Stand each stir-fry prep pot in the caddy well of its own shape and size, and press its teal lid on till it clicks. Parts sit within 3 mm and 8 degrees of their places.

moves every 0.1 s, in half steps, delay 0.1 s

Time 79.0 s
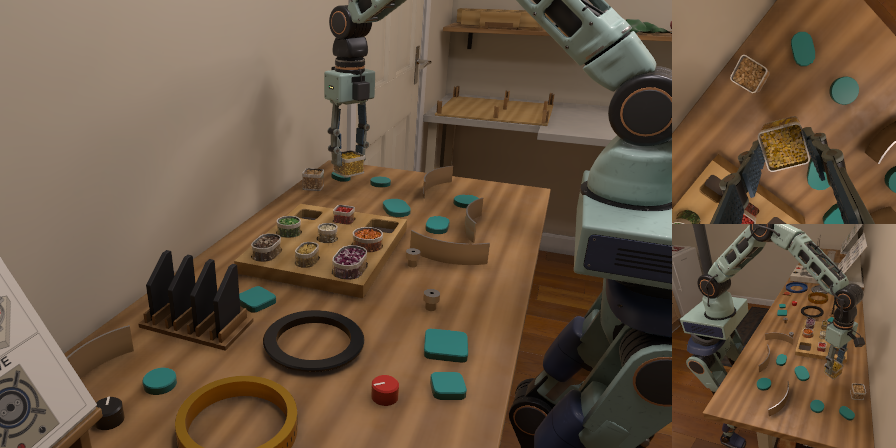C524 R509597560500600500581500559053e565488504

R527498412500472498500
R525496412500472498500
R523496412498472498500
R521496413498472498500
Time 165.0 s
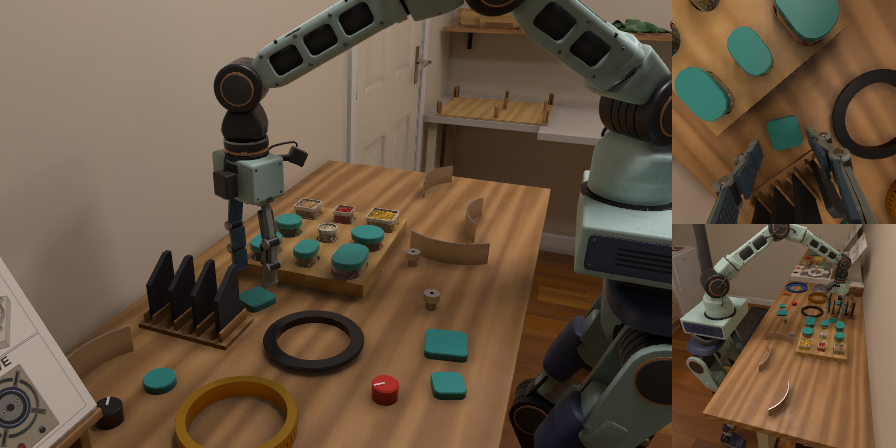C524 R470611449500600500571500429062e549502445

R500518500
hold
hold
hold
R500504500
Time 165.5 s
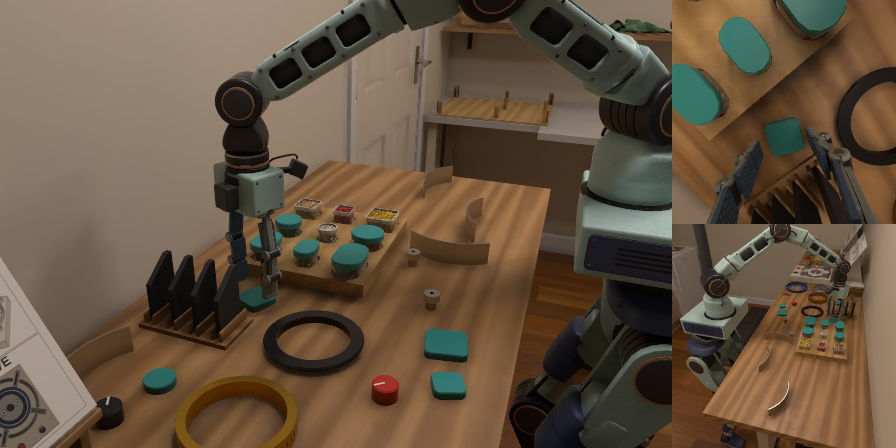C524 R470613449500600500571500430062e548503445

R500508500
R502516500
R502520500
R500520500
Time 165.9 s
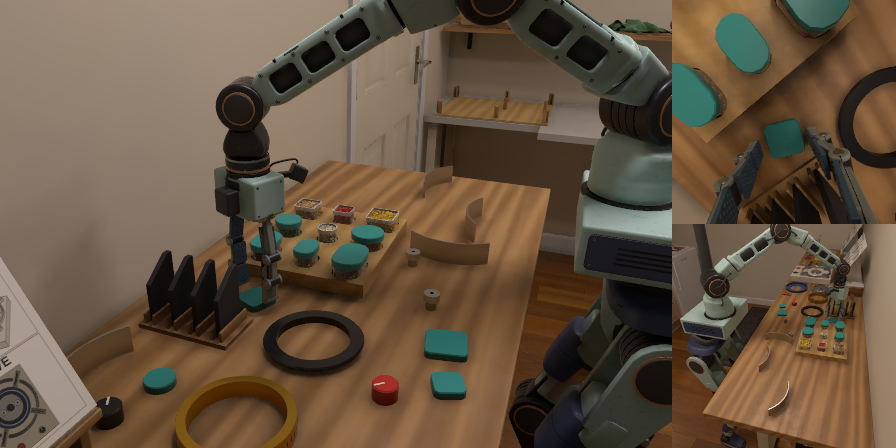C524 R470616449500600500571500430062e548505445

R500516500
R500510500
R500506498
R500504498
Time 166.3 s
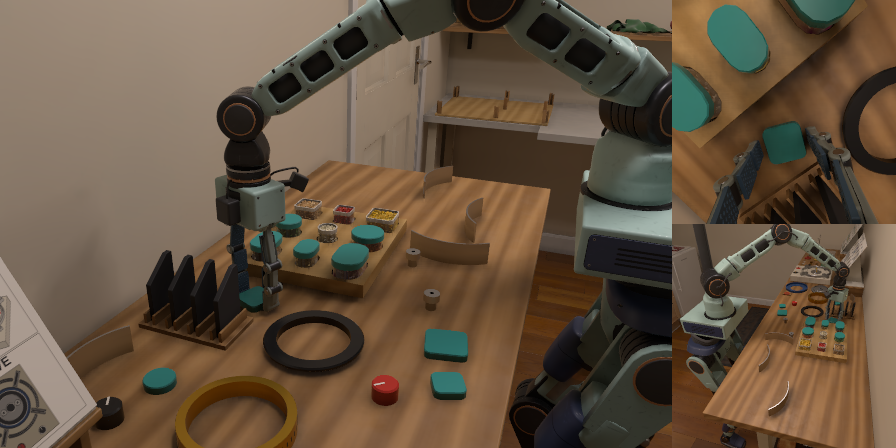C524 R470619449500600500571500430062e547506445

hold
hold
R500500500500500500460
R500500500500500500460
R500500500500500500460
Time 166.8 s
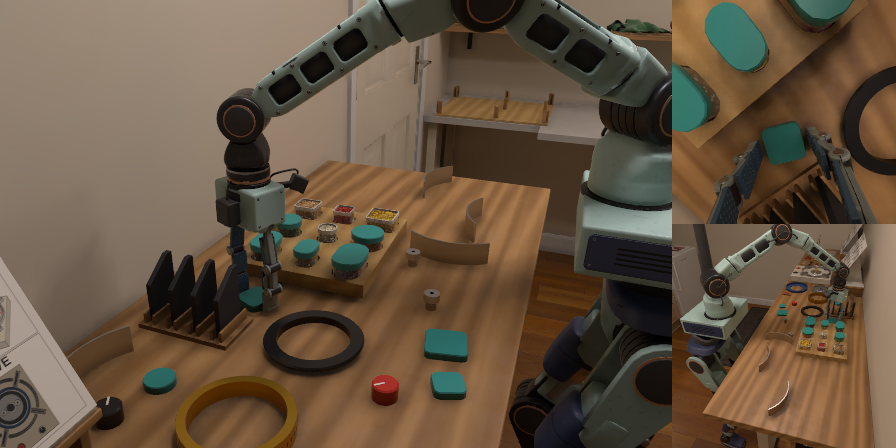C524 R470619449500600500571500430062e547506445

R500500500500500500460
R500500500500500500490
R500500500500500500490
R500500500500500500490
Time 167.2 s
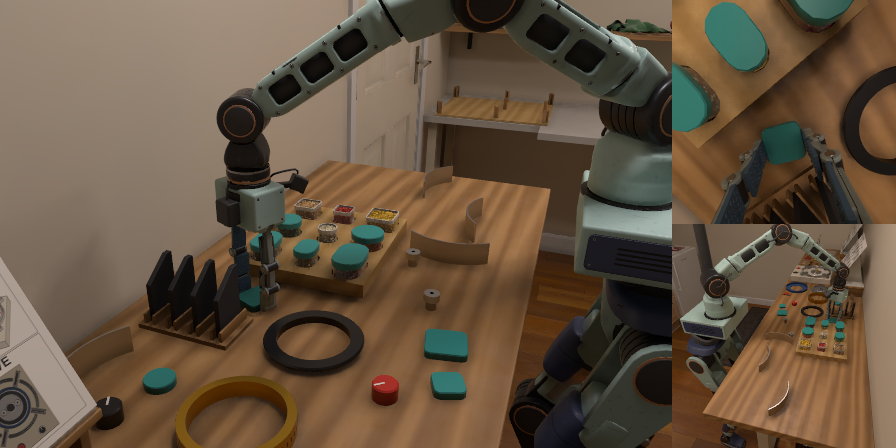C524 R470619449500600500571500430050e547506445

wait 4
R500482502
R501460504
R501436504
R501426506
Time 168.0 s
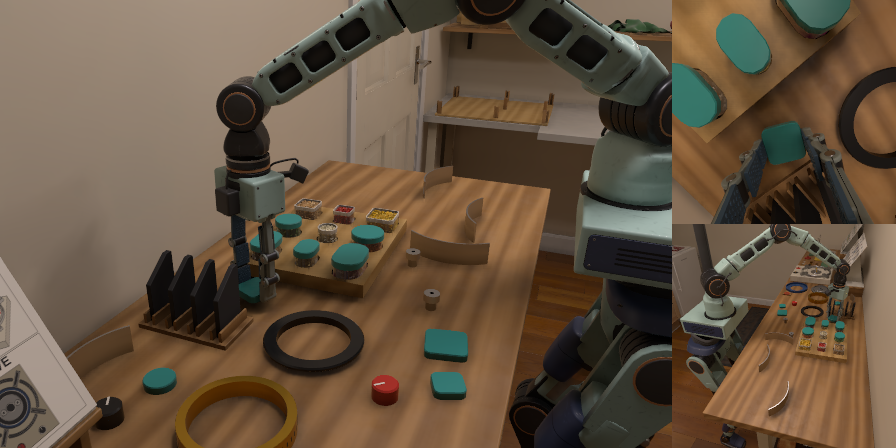C524 R470611450500600500571500430050e549502446

R505430520500498500500
R509446537500494498500
R514468561500490498500
R516486577500488500500
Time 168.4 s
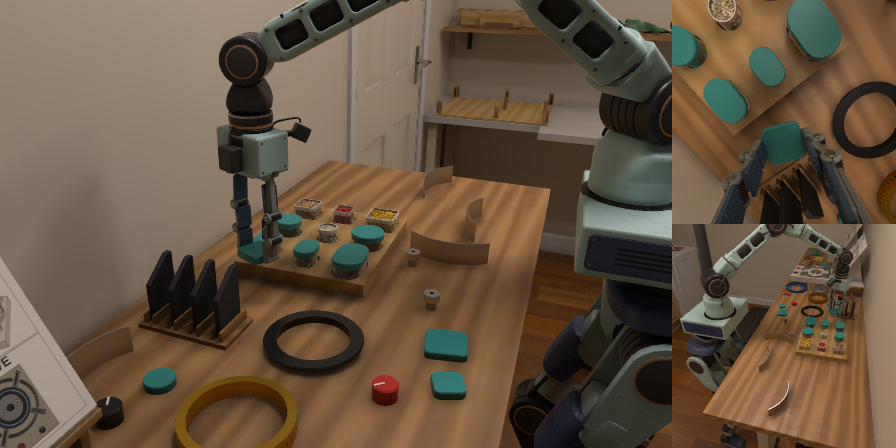C524 R471600455500600500573500432050e552496448

R521496586500486500500
R521500584500486500500
R517500585500488500500
R515500587502486498500
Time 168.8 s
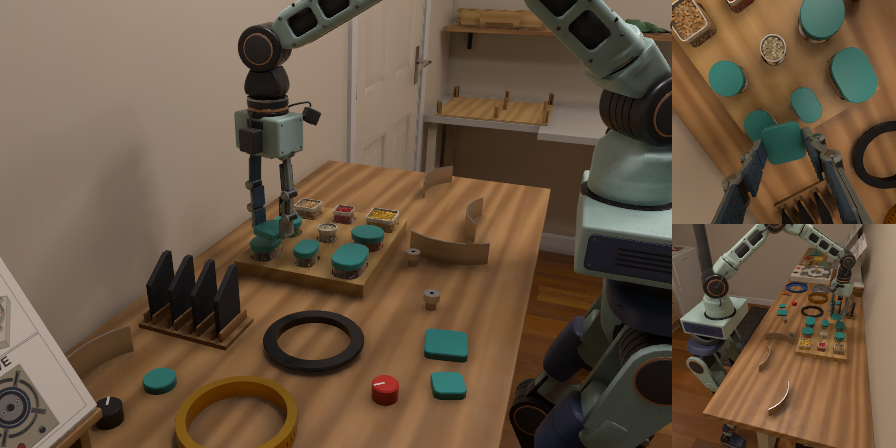C524 R476599476500600500580500441050e554491459

R517500585502486498500
R519498582502486500500
R521498584500486500500
R521500584500488500500
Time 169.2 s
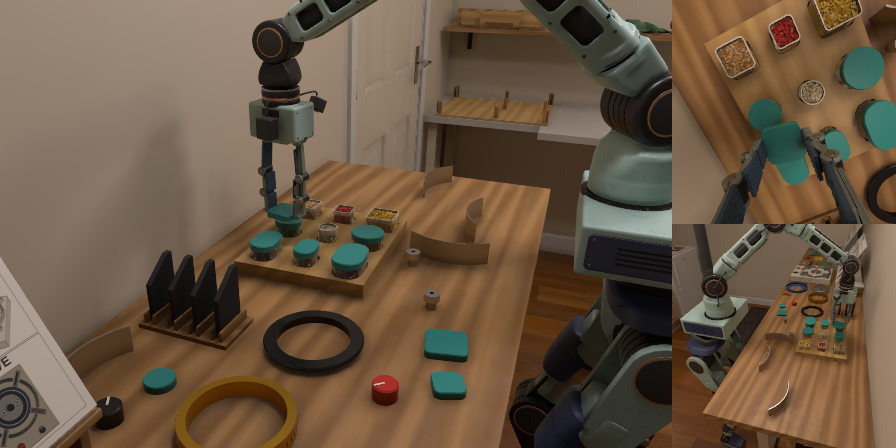C524 R479599492500600500586500449050e554490466

R521500588500486500500
R521496588500486500500
R521496588502486500500
R523502586502488500500
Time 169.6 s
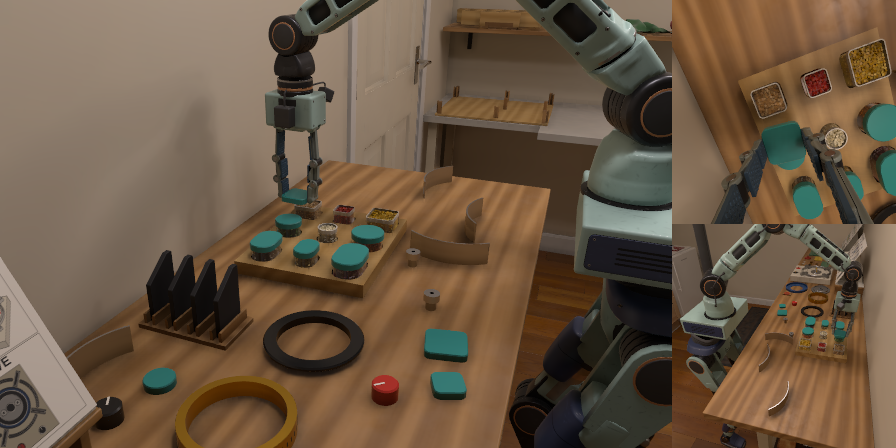C524 R484598512500600500591500458050e555489476

R518518560500492500500
R508530531500494500500
R503534510
R502528502
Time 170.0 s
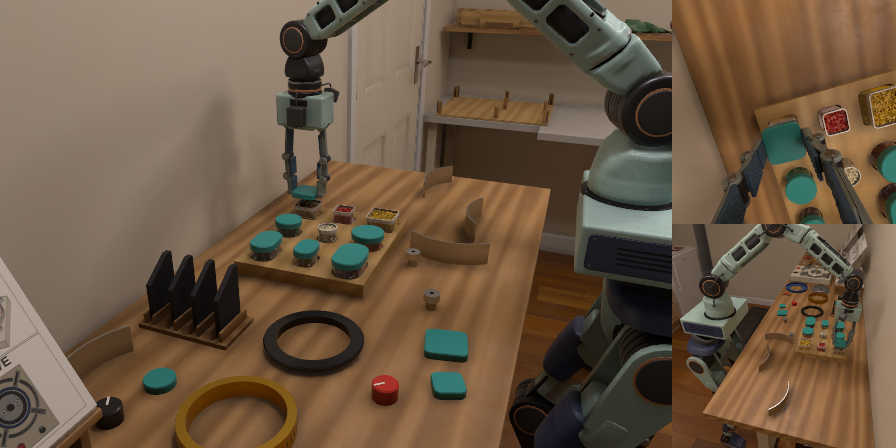C524 R487603523500600500593500464050e554491483

R500516502
R500504500
hold
hold
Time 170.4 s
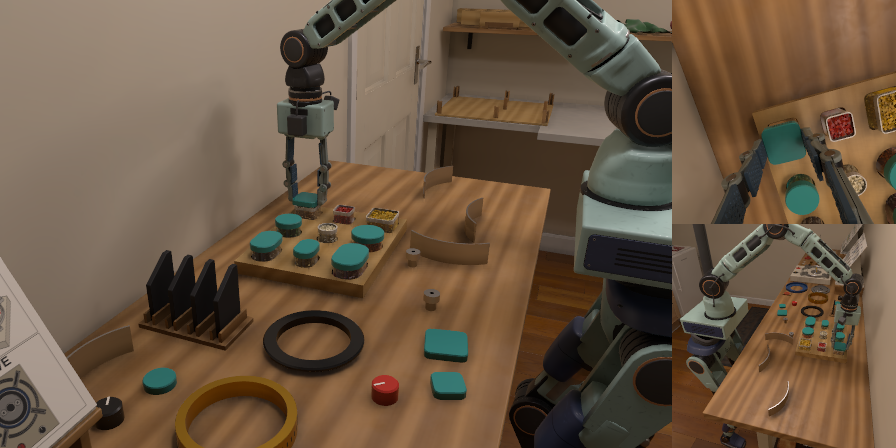C524 R487606523500600500593500464050e553492484

R500500500
R500502500
R502504498
R502506498500498502500
R502506498
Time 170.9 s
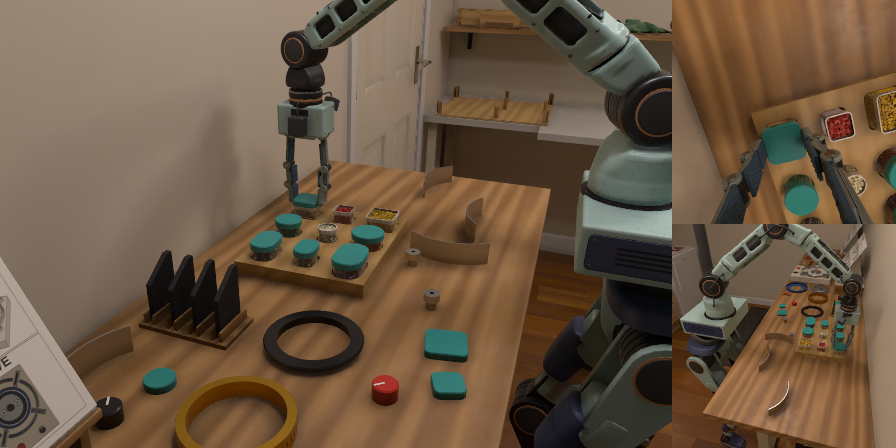C524 R488606523500600500593500464050e553492483

R502504498
R500506498
R500506498
R500506500
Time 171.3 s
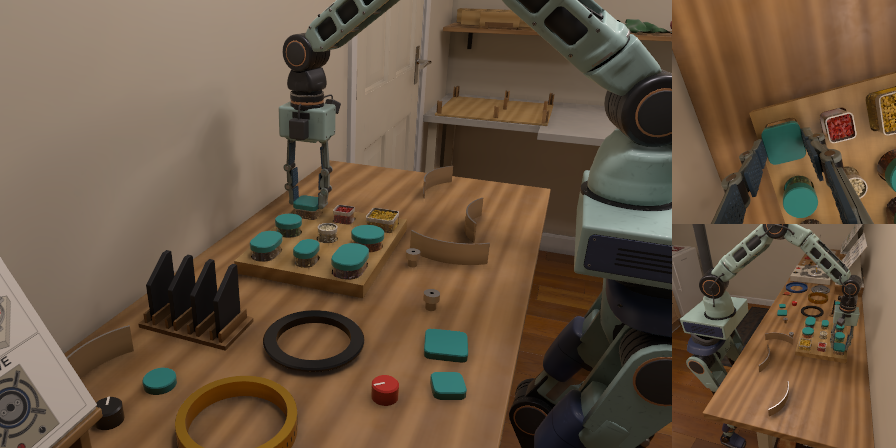C524 R488608522500600500594501465050e553492483

R500506500
R500508500
R500500500
hold
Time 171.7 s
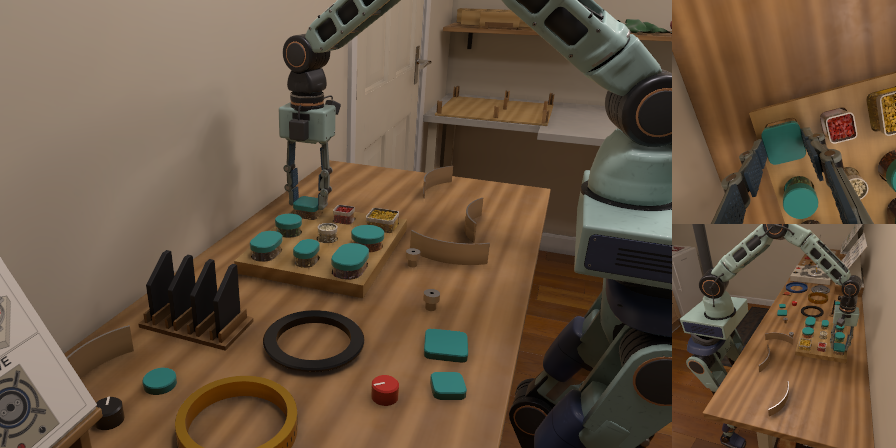C524 R488608522499600500594501465050e553492483

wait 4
R500502500
R500508500
R500512500
R500516500
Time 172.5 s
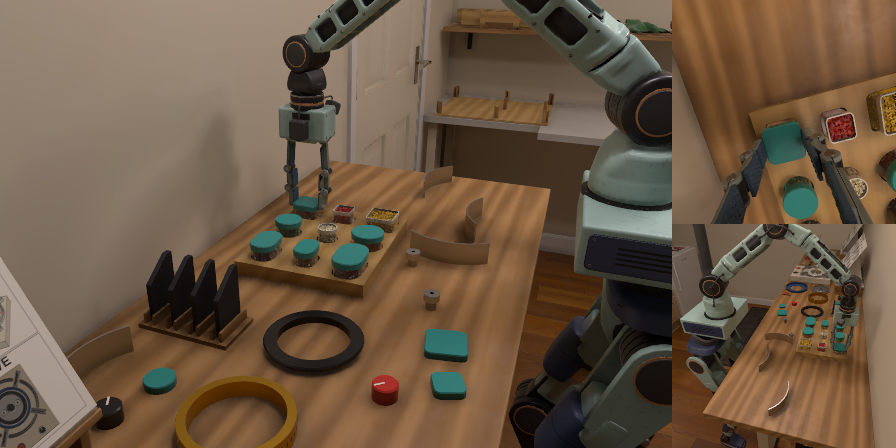C524 R488608522499600500594501465050e553492483

R500520500
hold
R500520500
R500522500
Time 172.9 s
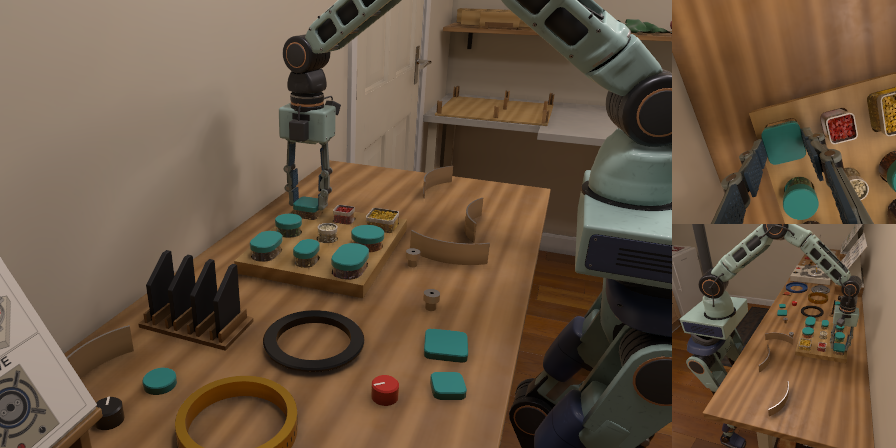C524 R488608522499600501594501465050e553493483

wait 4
R498502500
R500502500
R500496500
R500490500
